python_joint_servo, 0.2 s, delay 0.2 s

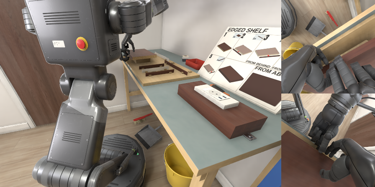R joints 107 15 -116 72 -52 68 106, 509 -53 942, 17 -29 -94, -46 82 -34, 43, tips 15 18 125, 24 76 125, 6 76 125, -10 40 66, -21 39 60. L joints 79 28 -95 113 44 -53 -136, 476 -60 919, 60 -77 -20, 7 -19 98, 7, tips 17 -31 106, 18 -61 109, 6 -44 67, -10 -41 59, -22 -41 53. Torso joints 287. Base. Camera -518 -374 1147, 85 20 -49, 21 -98 -3
right.servo_j([1.871, 0.258, -2.029, 1.253, -0.902, 1.192, 1.846])
right.gripper.move(0.043)
right.move_thumb(0.015, 0.018, 0.125)
right.move_index(0.024, 0.076, 0.125)
right.move_middle(0.006, 0.076, 0.125)
right.move_ring(-0.010, 0.040, 0.066)
right.move_little(-0.021, 0.039, 0.060)
left.servo_j([1.379, 0.489, -1.658, 1.970, 0.766, -0.927, -2.377])
left.gripper.move(0.007)
left.move_thumb(0.017, -0.031, 0.106)
left.move_index(0.018, -0.061, 0.109)
left.move_middle(0.006, -0.044, 0.067)
left.move_ring(-0.010, -0.041, 0.059)
left.move_little(-0.022, -0.041, 0.053)
torso.move(0.287)
base.move(0.000, 0.000, 0.000)

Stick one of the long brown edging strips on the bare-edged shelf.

right.servo_j([1.869, 0.260, -2.029, 1.247, -0.902, 1.197, 1.840])
left.gripper.move(0.000)
left.move_thumb(0.018, -0.033, 0.105)
left.move_index(0.019, -0.055, 0.106)
left.move_little(-0.021, -0.041, 0.054)
